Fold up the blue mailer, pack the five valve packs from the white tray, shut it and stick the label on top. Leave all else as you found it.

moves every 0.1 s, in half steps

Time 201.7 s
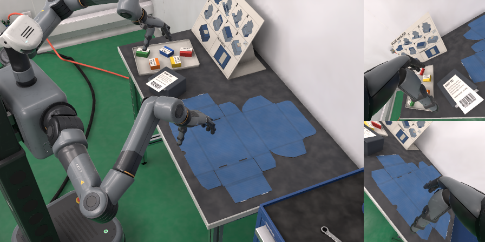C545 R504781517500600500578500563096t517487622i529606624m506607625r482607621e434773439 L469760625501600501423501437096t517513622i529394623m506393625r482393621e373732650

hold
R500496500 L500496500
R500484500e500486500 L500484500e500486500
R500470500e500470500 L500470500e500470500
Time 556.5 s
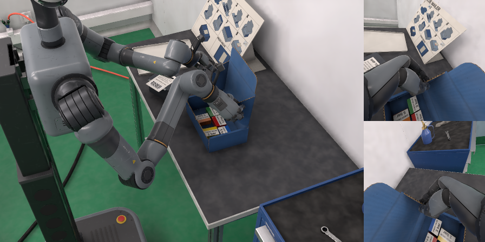C545 R545770538550563559550535421002t516533623i524551625m506553624r487552621e460769465 L526770591576564488514466407001t517463623i524447625m506444625r486457556e417758610

R486510506505498496500 L494510486499500493500e484514487
R488510505505498496500 L493510487499502493500t504485495m500513494e483514489
R487510504505498496500m500494498 L493510487501502494500e483514489
R487510504506498496500 L493510487501500494500e485512490
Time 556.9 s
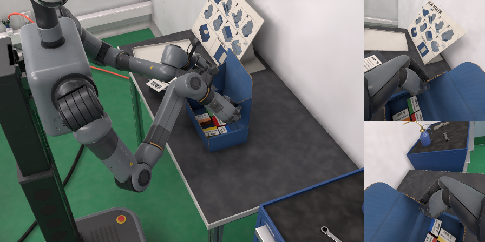C545 R543771537554560559550533420002t516534623i524551625m506553624r487552621e457770463 L524771590579560492514468406001t517463623i524447625m506444625r486457556e414761608

R488512505506498496500 L493510487498502495500e483512489
R487512507505498498500 L495510488496502494500e480512490
R487512507505498498500 L492512489498502495500e480512490
R487512507506496496500t504515496i500494498m500494496 L494512490498502495500e479512492
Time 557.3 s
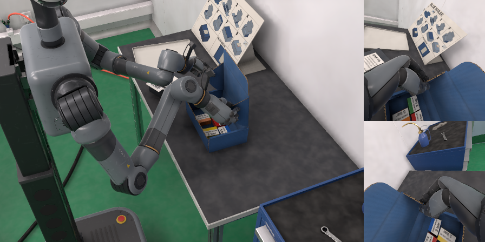C545 R541772537557556559550533420002t516534623i524551625m506553624r487552621e454771461 L522772589582556494514469406001t517463623i524447625m506444625r486457556e411763606

R488512505505496496500 L494512490498504495500e479512492
R488512505504496497500 L494512490498504495500e479510492
R488512505505496498500 L493512492498504495500e479510492
R489514504505496498500 L494512490498504495500e478508491
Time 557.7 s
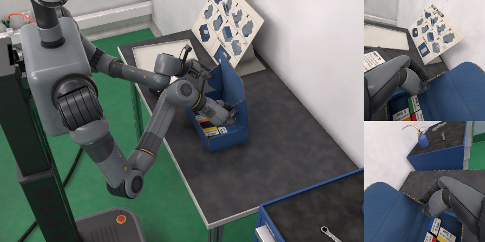C545 R539773536560552560552532421002t516534623i524552625m506554624r487551621e452771458 L520773588585553494512469406001t517463623i524447625m506444625r486457556e407765605

R489514504505496498500 L494512490498504495500e479508492
R489514504505496498500 L494514490498504495500e479508492
R489514504505496498500 L493514492498504495500e479510492
R489514504505496498500 L494514490498504495500e480508490
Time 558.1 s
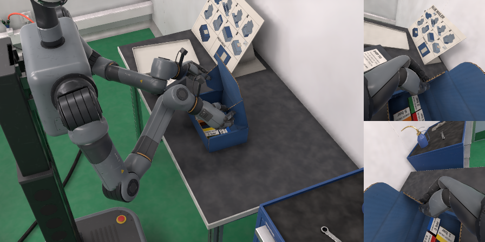C545 R537775536562548562553532422002t517534623i524552625m506554624r487551621e449772455 L518775588587549494511470405001t517463623i524447625m506444625r486457556e402767603

R489514504504496497500 L494514490497504496500e480508490
R491514504503496499500 L496514491497504496500e480506490
R491516504504496500500m500492496r500495498 L495516493498504495500i499507498m500514493e480506490
R491516504505496498500e481504493 L495516493498504495500e479506492
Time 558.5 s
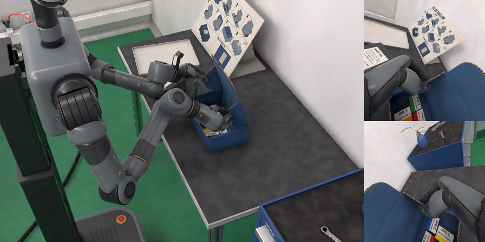C545 R535776535563545563555532422002t516534623i524552625m506554624r487551621e446772453 L517776587589545494509470405001t517463623i524447625m506444625r486457556e398768601

R491516504504496497500e478504495 L494516490497504496500e482506491
R493516505504494497500e478504495 L496516491497504496500e482506491
R494516504505494498500e479504494 L497518492499504497500e482504491
R494516504505496498500e480502495 L497518492500504496500e482504491
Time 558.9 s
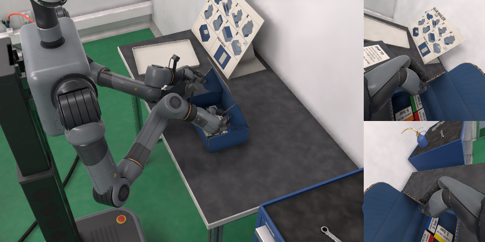C545 R534778535565541564557531424002t516534623i524552625m506554624r487548620e442773452 L515778586591541495508470405001t516464623i524448625m506445625r486457556e395769599

R494516504503496499500r500499500e482502495 L497518492497506496500e481504493
R494518504503494499500e483502494 L497518492497506496500e481504493
R495518504504494497500e481502493 L498518495499506497500e483504494
R495520504504494497500e483500494 L496520494499506497500e483502494
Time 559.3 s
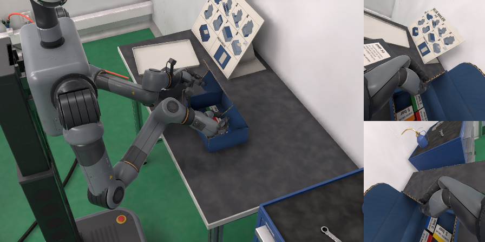C545 R532780534565537566558530425002t516534623i524552625m506554624r487547620e438773451 L513780586592538494505471404002t516464623i524447625m506445625r486457556e391770597

R495520504503494499500e483500494 L497520492497506496500e483502494
R496520503503494499500e485500495 L499518493499506497500e483502494
R498520504501494498500e485500495 L498518495499506497500e485502495
R497520505501494498500e487500495 L498518495500506496500e484502496
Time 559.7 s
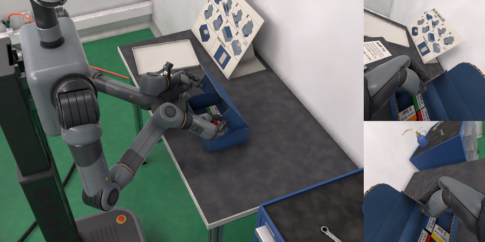C545 R531782533566534567561529426002t516534623i524552625m506554624r487547620e434773450 L512782585594534493503472404002t516464623i524447625m506445625r486457556e388771596

R495520504503494499500e484500496 L498518495500506496500e483502494
R496520503503494499500e481500497 L498518495499506497500e482502491
R498518504501494498500e485500499 L500516496498506499500e486502493
R500514504 Le491500495
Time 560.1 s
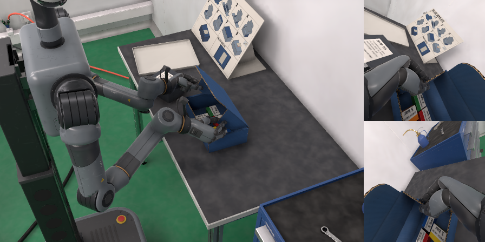C545 R530785533566531569563527427002t516534623i524552625m506554624r487547620e431774449 L511784585595531492501474403002t516464623i524447625m506445625r486457556e384771594

R502510505501496503500
hold
hold
R504506500t503508498i500496499m500496498e495502502 L504506497t504486496i500505498m500512493
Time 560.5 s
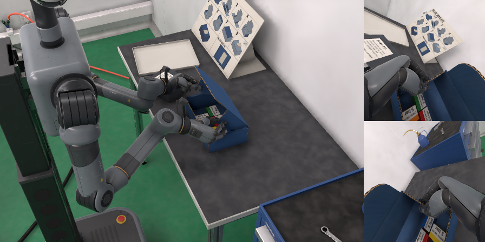C545 R530785533566531569563527427002t516534623i524552625m506554624r487547620e430773449 L511785585595531492501474403002t516464623i524447625m506445625r486457556e384771594

R506506496t501500500i500501500m500499500e489502504 Lt504488497m500511494e492504489
R507506499t500499500m500501500r500501500e492500503 L504506497i500504499m500510495
Rt500499500i500503501m500502500r500502500 Lt504489497i500503499
Rt500499500i500505501m500503500r500503500 Lm500509495
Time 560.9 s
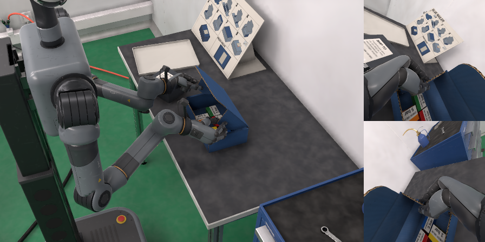C545 R530785532565531569564528428006t516531624i524552625m506555624r487549620e429774450 L511785585595531492500474404003t517465624i524447625m506445625r486457556e383772592

Rt500498500m500504500r500504500
R502502501t500499500i500505500r500504500 Lt503489497
R487494495497496501500t501494499i501514498m500508500r499508500e479500498 Lm500508496
R470482489493492501500t501499500i501513498m500502501r499508501e458498494 Lt503490497
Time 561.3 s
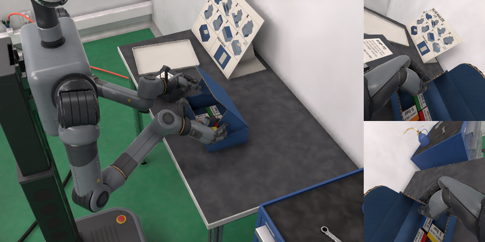C545 R529785532564532570564528429013t516529623i524557627m506559624r487553620e427774449 L511785585595531492500474404003t517465624i524447625m506445625r486457556e383772592

R454468481487486500500t501495500i502518495m500506500r499512501e455492475
R445456476481484497500i501507499m500503500e467486454 Li500503499
R454458481478486491500t500492500i500505501m500509500r499509500
R472466488475492483500t500495500i500499502m500506500r499507500
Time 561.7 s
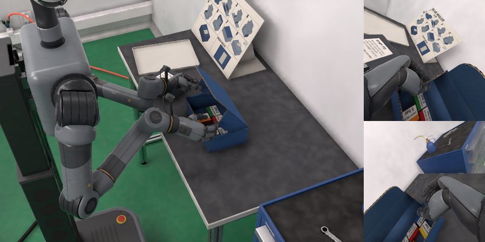C545 R518776527558541571573514433030t517522623i526571624m506567624r486567621e420771442 L511785585595531491500474404003t518465624i524447625m506445625r486457556e383772592

R480472495474494480500t500495500i500502501m500507500r499507500
R479474498472494479500t500498500
R479476501472494479500i500502500m500503500r500503500
R484476501474494480500i500502500m500502500r500503500e514494482
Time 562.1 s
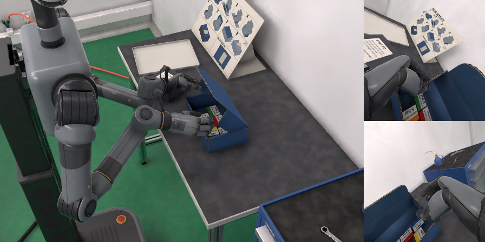C545 R514770527562545564576489436037t517519623i526573625m506573624r485573621e420770438 L511785585595531491500473404003t518465624i524447625m506445625r486457556e383772592

R486478502474494480500r500502500
R487480503472494479500t500499500i500502500m500502500r500502500
R489480504472494479500 Lt501490497
R491480504474494480500t500499500i500502500m500502500r500502500
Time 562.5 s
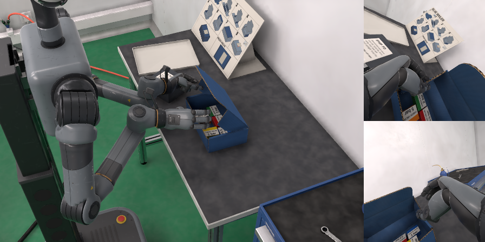C545 R511765527566548557575464444039t517519623i526575625m506575624r485575621e423769435 L511785585595531491500473404003t518465624i524447625m506445625r486457556e383772592

R493482505474494480500i500501500r500501500
R495482506472494479500t500499500i500501500r500501500
R496482507472496479500e525496490
R498480508474496480500
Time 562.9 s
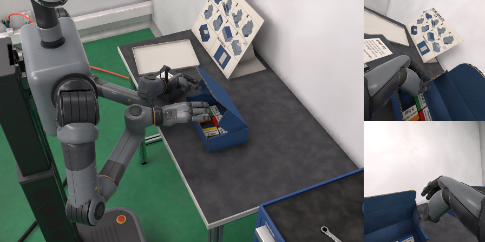C545 R510761528572549550569442456041t517518623i526576625m506576624r485576621e427768433 L511785585595531491500473404003t517465624i524447625m506445625r486457556e383772592

R499480511474494480500
R501480512472494481500t500499500m500501500
R503480513472494479500
R506482514474494480500
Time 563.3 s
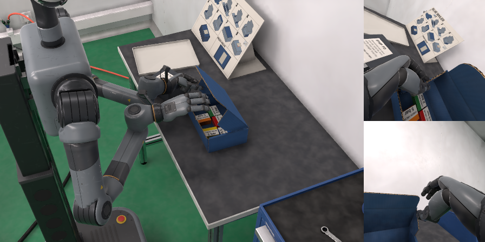C545 R510757531577547543560425473042t517517623i526576625m506577624r485576621e432767432 L511785585595531491500473404003t517465624i524447625m506445625r486457556e383772592

R508482515474494480500
R509482518473494482500i500501500r500501500
R511482522472494479500
R513482522472494479500
